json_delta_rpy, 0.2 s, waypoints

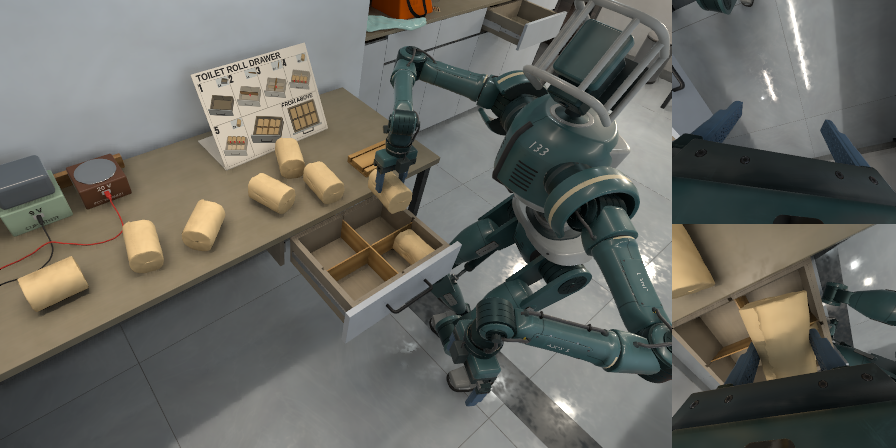R 404 -99 904, 0 0 -100, -94 -35 0, 66. L 370 459 875, 0 0 -100, 0 100 0, 110. Base. Camera 742 817 1727, -14 -68 -72, -99 13 7

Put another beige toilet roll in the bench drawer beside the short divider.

{"right": {"position": {"x": -4.6, "y": 41.0, "z": -10.0}, "rotation": {"roll": 0.3, "pitch": -0.1, "yaw": 0.4}, "grip": 0.59}, "left": {"position": {"x": -0.3, "y": -0.3, "z": -1.0}, "rotation": {"roll": -0.1, "pitch": 0.0, "yaw": 0.0}}, "base": {"forward": 0.2, "left": -0.1, "turn_left": 0.0}}
